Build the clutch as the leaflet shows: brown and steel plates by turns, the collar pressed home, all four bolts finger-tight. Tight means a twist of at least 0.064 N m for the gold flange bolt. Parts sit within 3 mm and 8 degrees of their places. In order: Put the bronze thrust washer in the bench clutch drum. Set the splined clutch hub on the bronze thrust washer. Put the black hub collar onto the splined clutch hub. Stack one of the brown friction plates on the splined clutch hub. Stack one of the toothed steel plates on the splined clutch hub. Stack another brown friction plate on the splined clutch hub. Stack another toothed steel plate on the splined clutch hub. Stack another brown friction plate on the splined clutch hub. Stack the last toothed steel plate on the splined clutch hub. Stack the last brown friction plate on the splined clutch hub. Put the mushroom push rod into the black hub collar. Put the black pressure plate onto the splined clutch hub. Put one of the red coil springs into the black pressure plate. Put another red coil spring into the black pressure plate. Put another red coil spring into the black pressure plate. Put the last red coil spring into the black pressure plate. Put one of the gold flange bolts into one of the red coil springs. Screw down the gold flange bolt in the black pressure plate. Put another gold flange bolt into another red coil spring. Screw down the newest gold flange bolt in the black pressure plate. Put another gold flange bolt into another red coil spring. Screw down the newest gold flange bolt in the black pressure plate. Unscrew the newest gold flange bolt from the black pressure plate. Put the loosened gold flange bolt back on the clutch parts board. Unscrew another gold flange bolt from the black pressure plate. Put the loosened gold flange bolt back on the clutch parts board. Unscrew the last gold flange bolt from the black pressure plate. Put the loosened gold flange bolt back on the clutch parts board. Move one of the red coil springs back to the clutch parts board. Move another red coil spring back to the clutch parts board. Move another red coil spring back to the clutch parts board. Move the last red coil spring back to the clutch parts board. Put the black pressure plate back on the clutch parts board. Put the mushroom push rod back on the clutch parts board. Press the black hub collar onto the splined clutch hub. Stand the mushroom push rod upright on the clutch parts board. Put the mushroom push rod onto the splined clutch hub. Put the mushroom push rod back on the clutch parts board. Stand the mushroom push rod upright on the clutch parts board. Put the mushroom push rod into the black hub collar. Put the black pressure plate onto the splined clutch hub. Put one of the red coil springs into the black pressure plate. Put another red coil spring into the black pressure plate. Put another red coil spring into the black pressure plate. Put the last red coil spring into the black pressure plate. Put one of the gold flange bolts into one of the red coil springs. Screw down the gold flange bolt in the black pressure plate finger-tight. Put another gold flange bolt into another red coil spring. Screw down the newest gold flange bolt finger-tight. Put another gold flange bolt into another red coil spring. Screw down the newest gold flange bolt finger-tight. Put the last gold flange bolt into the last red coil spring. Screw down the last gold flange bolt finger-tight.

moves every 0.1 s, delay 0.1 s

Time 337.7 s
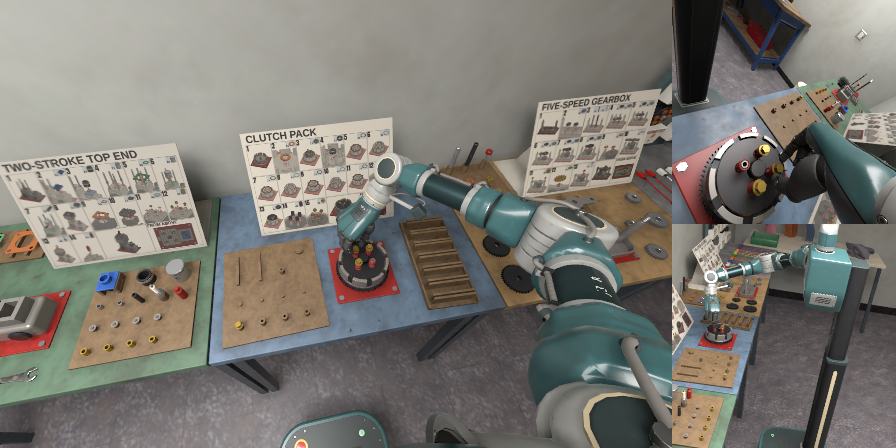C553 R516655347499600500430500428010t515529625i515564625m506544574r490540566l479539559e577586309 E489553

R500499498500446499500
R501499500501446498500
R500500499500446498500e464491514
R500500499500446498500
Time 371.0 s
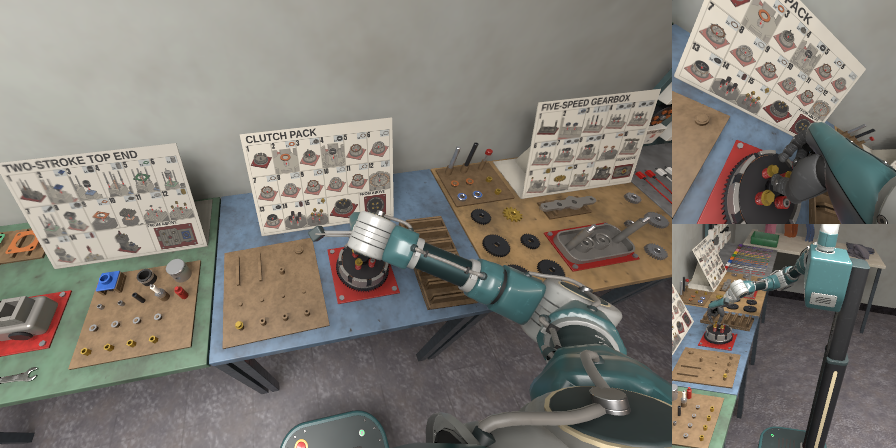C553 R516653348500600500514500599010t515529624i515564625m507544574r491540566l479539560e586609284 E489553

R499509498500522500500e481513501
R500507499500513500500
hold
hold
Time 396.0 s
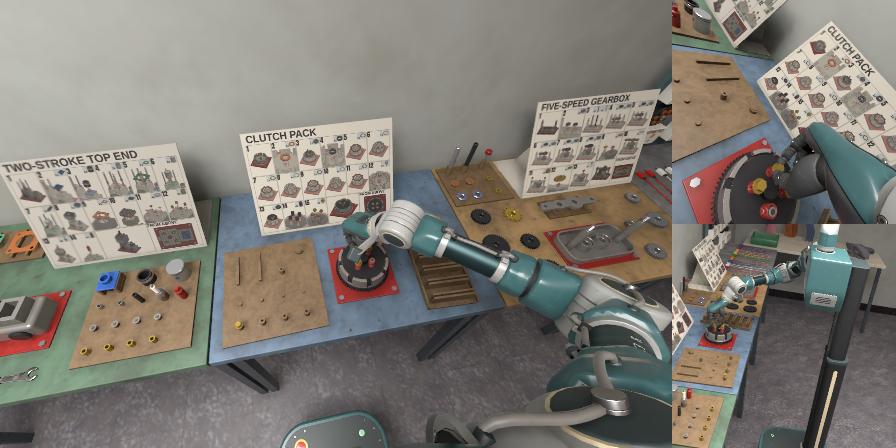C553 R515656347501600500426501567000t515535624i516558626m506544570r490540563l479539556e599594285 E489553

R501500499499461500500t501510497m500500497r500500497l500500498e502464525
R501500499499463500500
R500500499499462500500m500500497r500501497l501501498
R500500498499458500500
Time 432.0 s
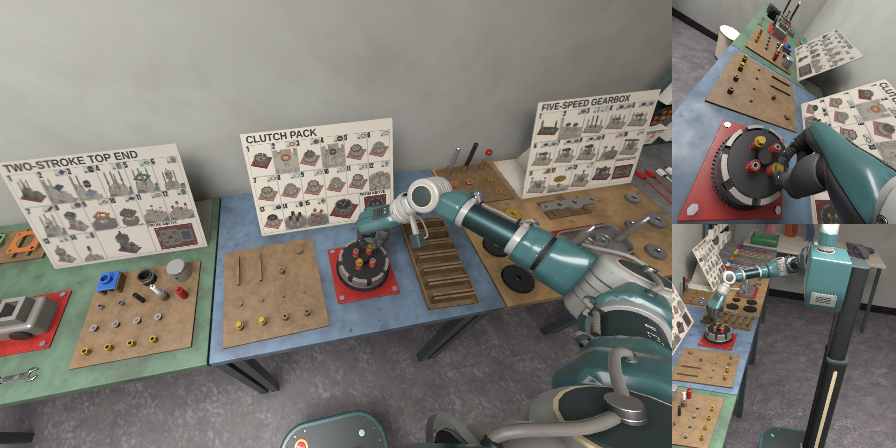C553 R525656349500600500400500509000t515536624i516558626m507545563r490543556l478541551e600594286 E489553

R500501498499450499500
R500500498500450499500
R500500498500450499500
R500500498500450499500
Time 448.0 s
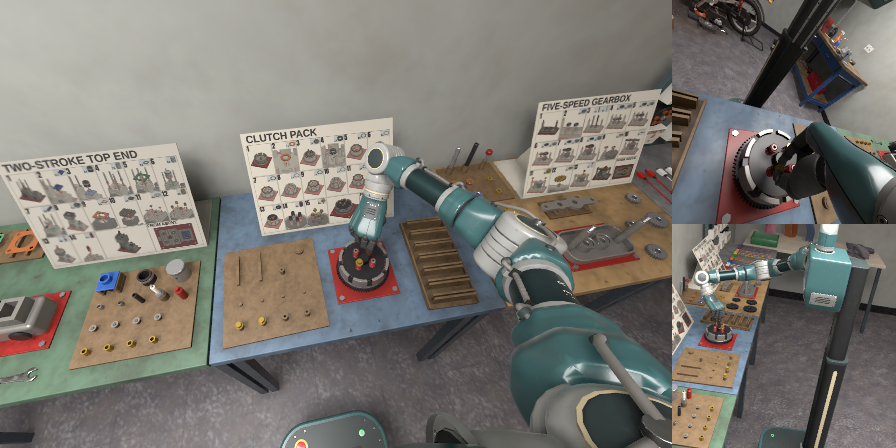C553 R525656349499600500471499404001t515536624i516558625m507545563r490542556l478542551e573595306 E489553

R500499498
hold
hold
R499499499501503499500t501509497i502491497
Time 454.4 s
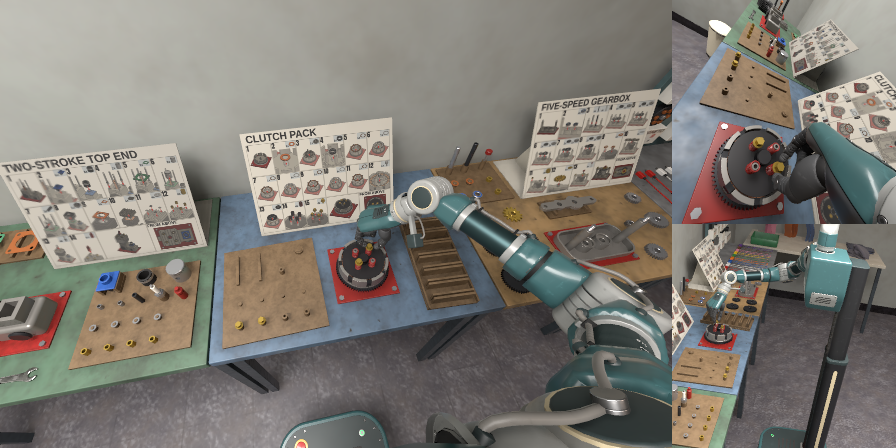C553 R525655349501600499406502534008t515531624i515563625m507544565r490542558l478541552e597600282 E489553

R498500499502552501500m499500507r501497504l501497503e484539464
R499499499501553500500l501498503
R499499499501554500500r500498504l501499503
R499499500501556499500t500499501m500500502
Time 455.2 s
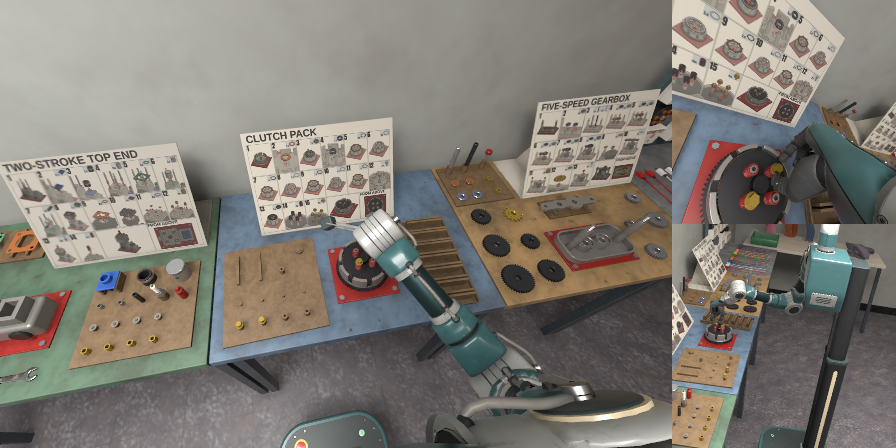C553 R526655349499600500544500590010t515529625i516564626m506543574r490539565l478538559e565631264 E489553

R499499499500510499500
Rr500501501
hold
hold
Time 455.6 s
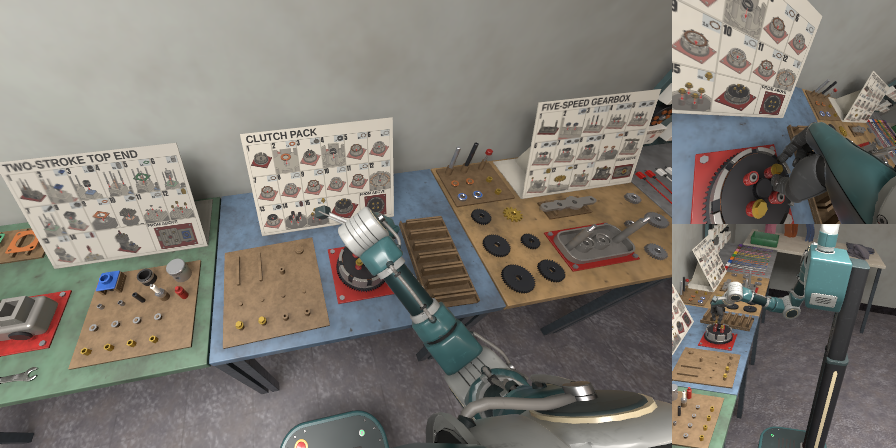C553 R526655349500600500552500586010t515529625i516564626m506543574r490540566l478539560e562631265 E489553

hold
R497500499
hold
hold
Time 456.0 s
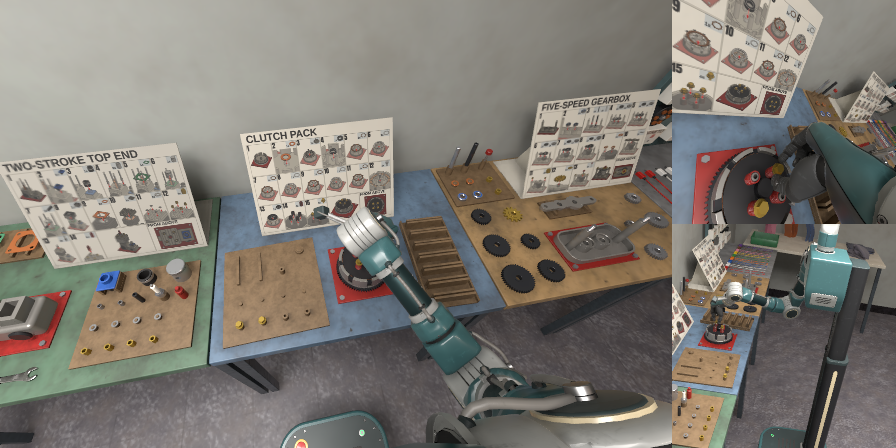C553 R525656349500600500551500586010t515529625i516564626m506543574r490541566l478539560e561631265 E489553

hold
R499500499500499500500t500505500i500495500
R500500499500497500500t500506500i500494500
R500500498500495500500t500506500i500493500
R500499498500492500500t500506500i501493500
R500499499500483499500t501503499i501496499
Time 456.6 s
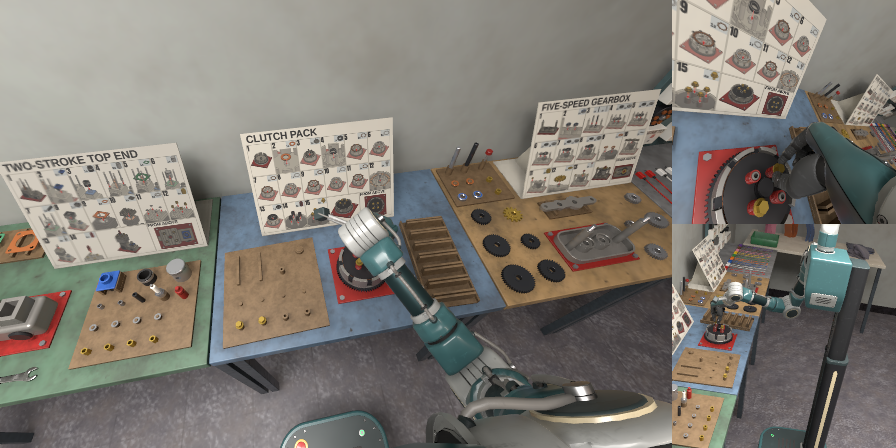C553 R525656349500600500548500588002t515534625i516559626m506543574r490541566l478539560e563631264 E489553

R499500499500471499500t500507498i501492497m500500499r500500499l500501499
R499500499500460500500t501511496i502488495m500500497r500500497l501500497
R499500498500452501500t500512496i502488495l501501497
R499500498500449500500m500500497r500500497
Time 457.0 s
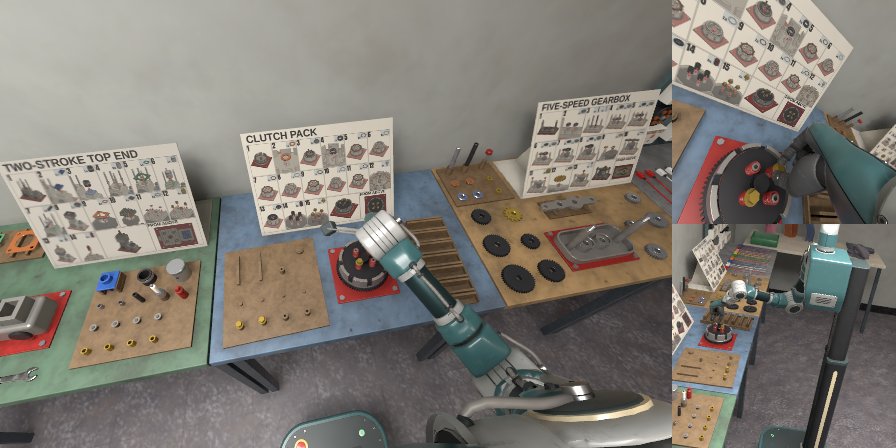C553 R525656349501600500501500600000t516535625i516557626m506544572r490541564l479539558e580624264 E489553

R499500498499448500500m500500497r500500497l501500498
R499499499499449500500m500500497l500500498
R500500499499450501500m500500497r500500497l500500498
R500500499499450501500
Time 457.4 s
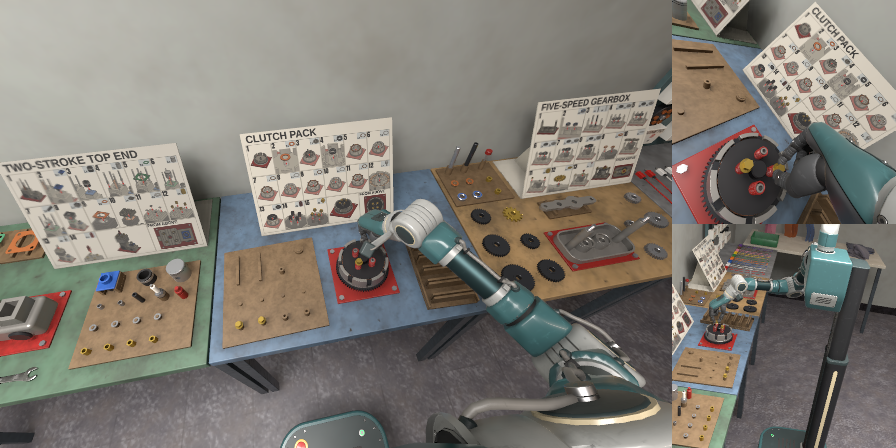C553 R525656349502600500432502573000t515536624i516557625m506544569r491540561l479540555e595609272 E489553

R500500499499450501500m500500497r499500497l500501498
R500500499500450501500
R500500499500449500500m500500497r500501498l500501498
R500500499499448500500
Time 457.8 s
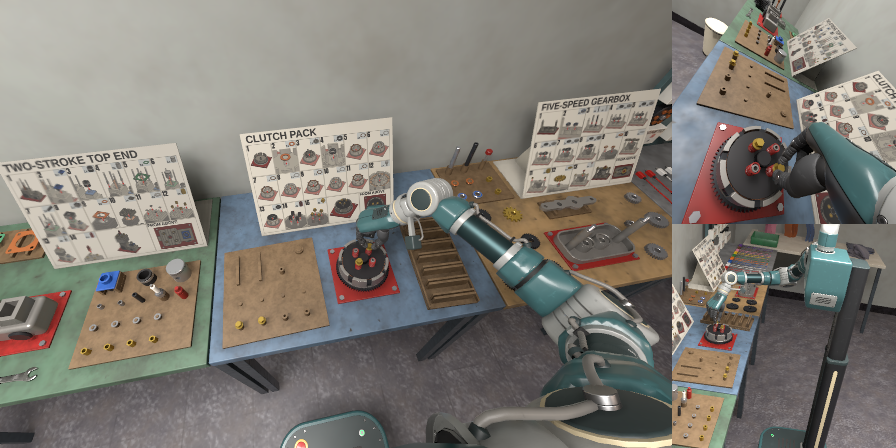C553 R525656349501600501400501508000t516536624i516558625m506544566r490540558l478541553e592604284 E489553

R499499499499447500500m500501498r500501499l500501499
R499499499499447500500
R499499499499448499500
R499499499499448499500m500500499r500501499
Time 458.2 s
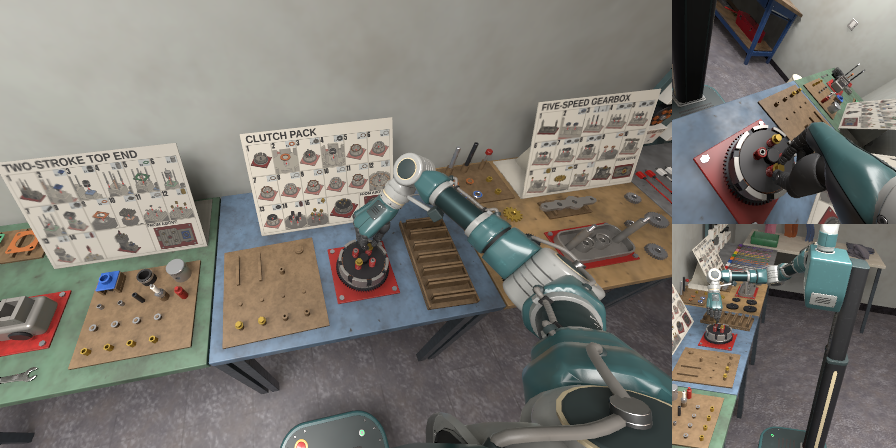C553 R525655349500600501417500444001t516536624i516558625m506545564r490541557l478541551e582602296 E489553

R499499499499449499500e468480531
R499499500500464499500
R500499500500485499500e491489510
hold
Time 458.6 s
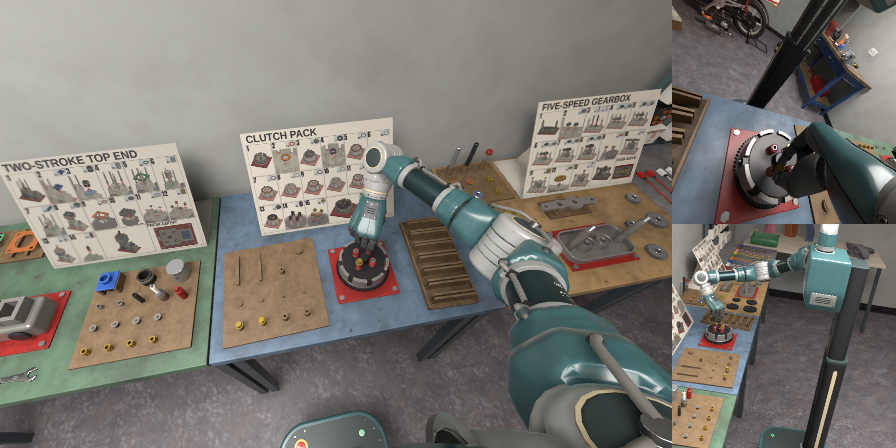C553 R525656349500600500472500404001t516535624i516557625m506545563r490542556l478542551e571595307 E489553

hold
R499499499500503499500t500509497i502490497
R499499499500509499500t500504499i501496499
R499499499501527500500t500499500i499500500
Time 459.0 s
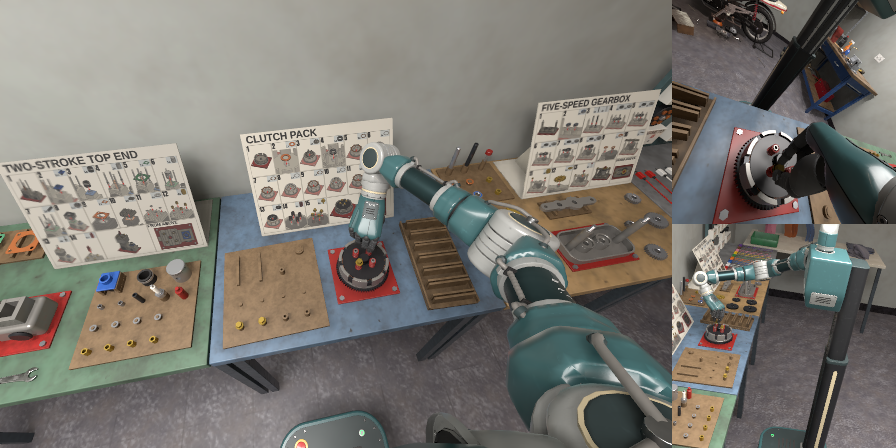C553 R525656349501600500470500405001t515536624i516558626m506545563r490542556l478542551e571595307 E489553

R499499498501545500500i499501500
R500499498501554501500t500498500i499502500
R499499499501556501500t501498500i500502500e541507468
R499499499501557501500t501496500i500504499m500500501r500500501
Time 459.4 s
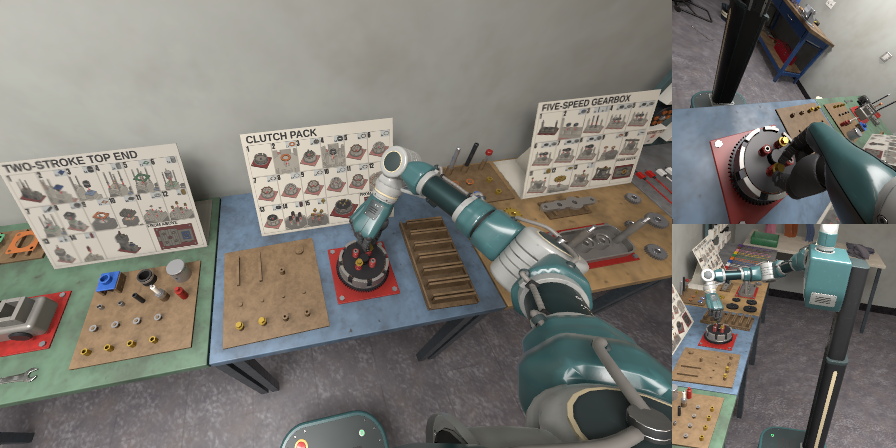C553 R525655349501600500418501443005t515533625i515561626m506545563r490542556l478542551e586599295 E489553

R499499499501556501500t500496500i500504499m500500502r500498503l500498504
R499499498501554501500i500503500m500499507r500498506l500499504
R498499498501552501500m500499504r500499504l501497504e521506467
R497499498501551501500m500499507r500500503l501498503e506523463
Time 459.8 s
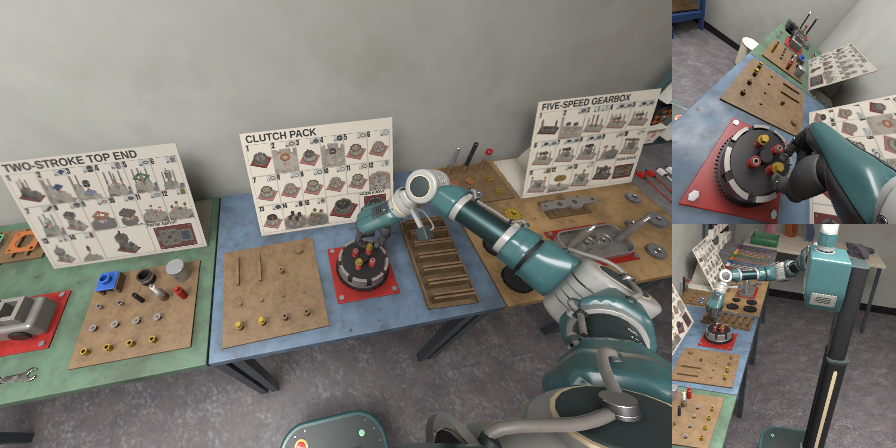C553 R525655349501600499402501521010t515529625i516565625m506544567r490540561l478540555e598600281 E489553

R497499498501551501500m500500505r500500502l501499503e487542459
R498500499501553500500m500500505r500500502e474548461
R500500500501556499500r500500502
R500500500501557499500r500500502l500500501
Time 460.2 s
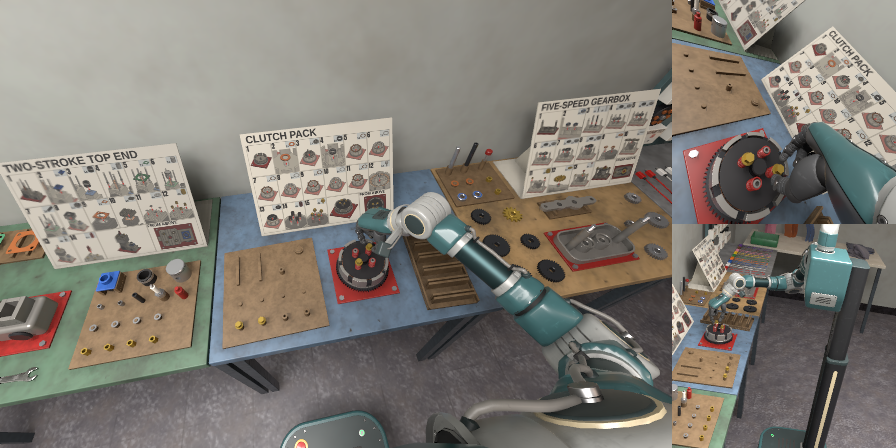C553 R525655349500600499436501577010t515529625i516565626m506543573r490540563l479539558e593613269 E489553

R499500500501557499500r500500502l500500501
R499500499501557499500
R499501499501557499500
R499501498500542499500
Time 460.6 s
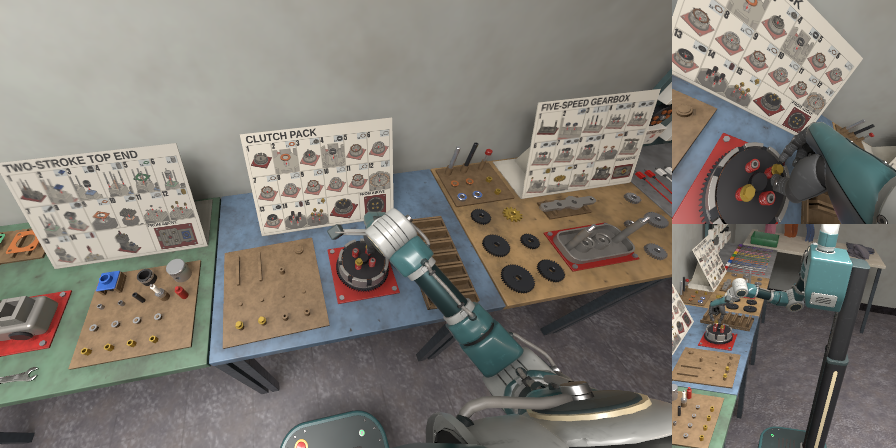C553 R525655350499600500515500599010t515529625i516565626m506543574r490540565l479539559e572628263 E489553

R498500498500520498500
hold
hold
hold
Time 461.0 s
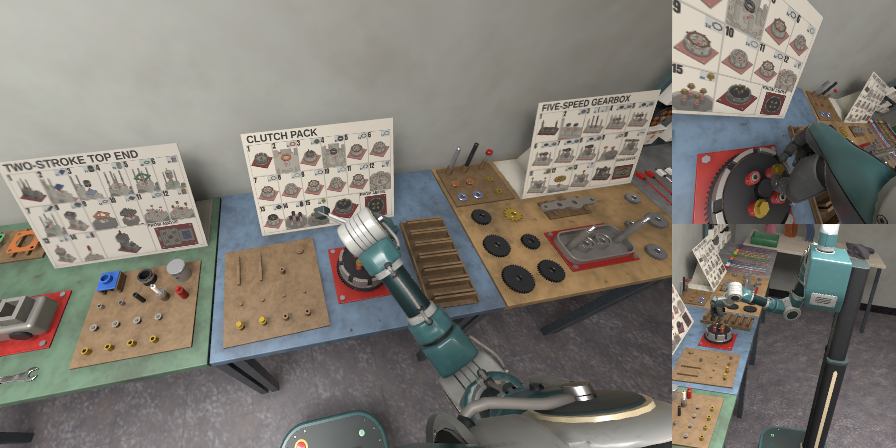C553 R526656349500600500551500586010t515529625i516565626m506543574r490540566l479539559e560632264 E489553

hold
R498499499500499500500t500504500i500496500
R499499499500497500500t500506500i500494500
R500500498500495500500i500494500
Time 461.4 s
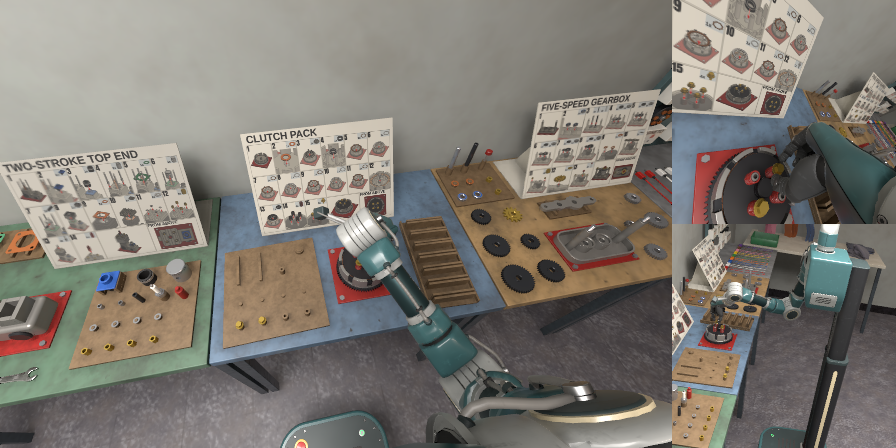C553 R525655349500600500550500586007t515531625i516563626m506543574r490540566l479539559e560632264 E489553

R500500498500492500500t500505500i501494500
R499499499500483500500t500505500
R499500499500471500500t500502499i501496499
R500500499500457500500t500506497i501492497m500500499r500500499l500501499
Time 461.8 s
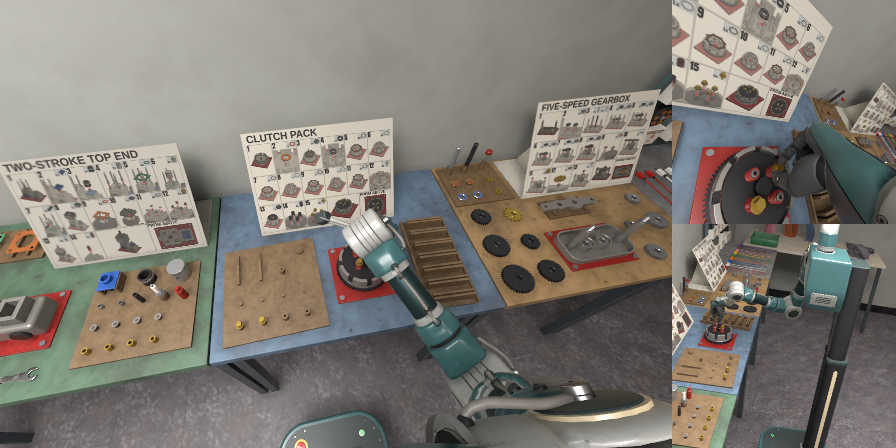C553 R525656349500600500537500593001t515535625i516559627m506543574r490540566l479539559e564631263 E489553

R500500498499447500500t500511496i501488495m500500497r500500497l501500497
R499500498499443500500t501512496i502488495l501500497
R499500499500442500500i502488496m500500497r500500497l501500497
R500499499500445501500m500500497r500500497l500500497
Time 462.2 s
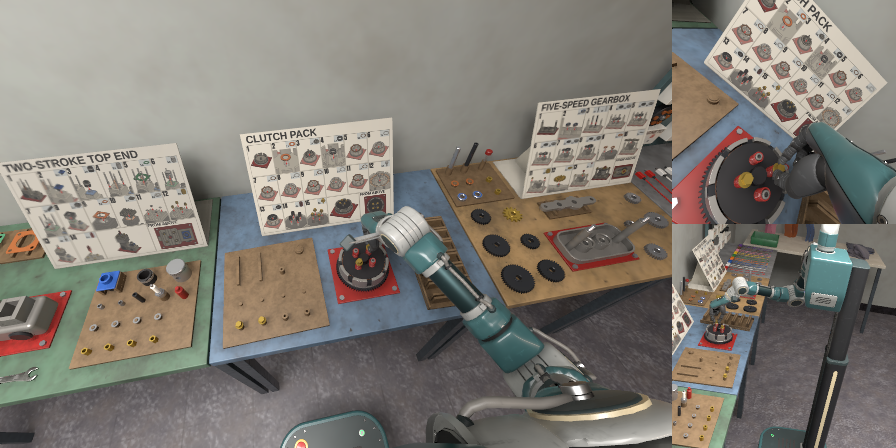C553 R525656349502600499456501590000t516536624i516558625m506544571r491540563l479539556e590617267 E489553

R500499498499448501500m500500497
R499500499499448501500t500511497m500500497r499500497l500501498e513465535
R500500499499447501500e501472538
R501500499499446500500m500500497r500501497l500501498
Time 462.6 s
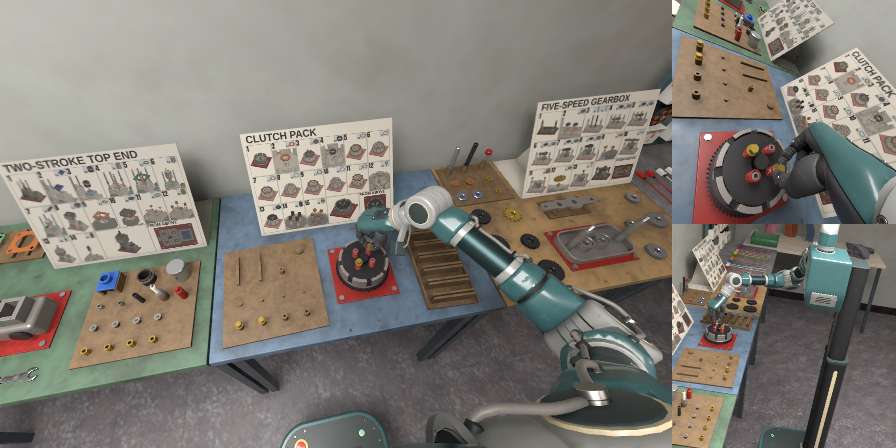C553 R525656349501600500409501542000t515535624i516557626m507544568r490540560l479539554e596606277 E489553

R499500499499444500500
R499500499499442500500m500500497l500501499
R499500499499441500500r500501499l500501499
R499500499499441500500
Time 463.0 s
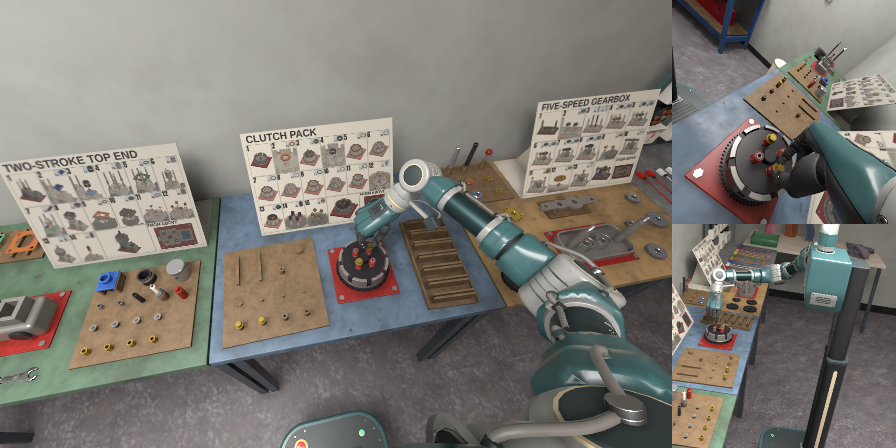C553 R525655349500600501412501452000t516536624i516558626m507544565r490541557l478541552e583600297 E489553

R499499499499442499500m500501498r499501499l500501499
R499499499499455499500
R499499499499477499500
hold
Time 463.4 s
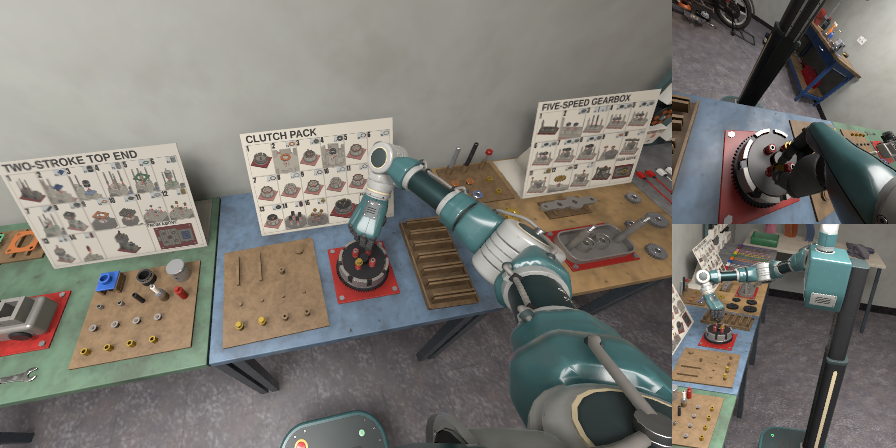C553 R525655349499600500465499406001t516536624i516558626m507545563r490542556l478542551e571597306 E489553

hold
hold
hold
R499499499501503499500t500508497i501491497r500501500
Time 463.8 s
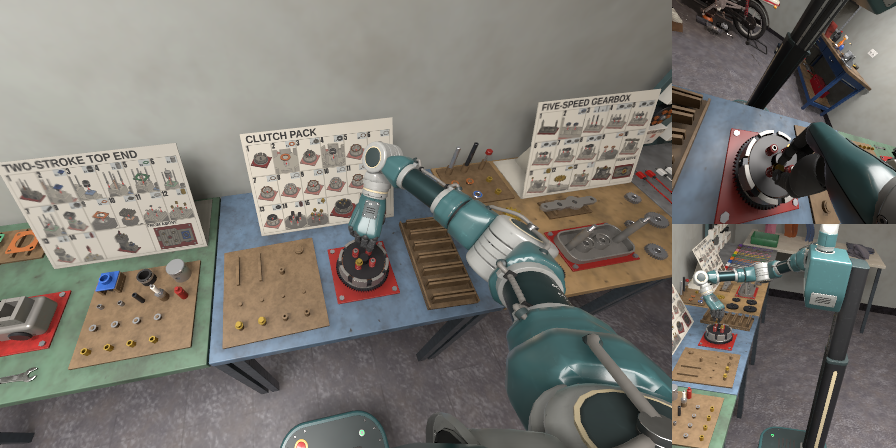C553 R525655349500600499467499405001t516536624i516558626m507545562r490542556l478542551e570597306 E489553

R499499499501509499500t500503499i500497499
R499499499501527500500t500499500i500501500r500499500
R499499499501545501500t500499500i500501500r500499500e530508479
R500499498501554501500t500498500i500502500
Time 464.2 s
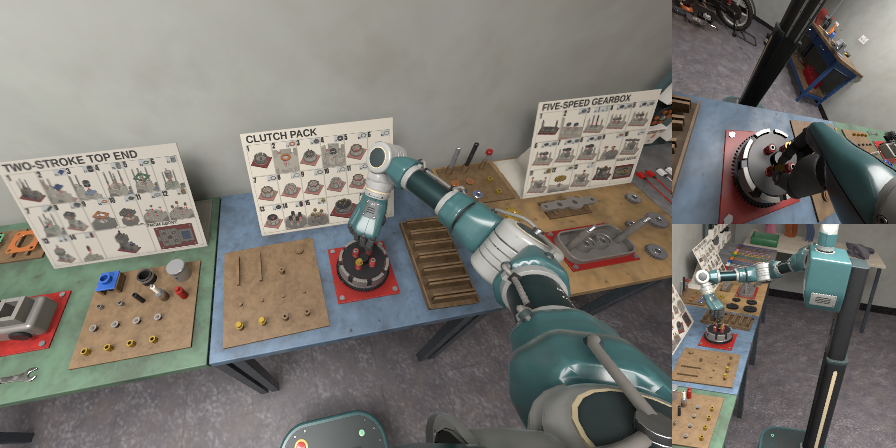C553 R525655349501600500450501413002t516535624i516559626m507545562r490542556l478542551e574598303 E489553

R500499498501556501500t501498500i500502500
R499499498500557501500t500495500i499504500m500500502r500500501l500499501
R499499499500557501500t500497500r500498503l501497503
R499499499501555501500m500499507r500499506l500499504
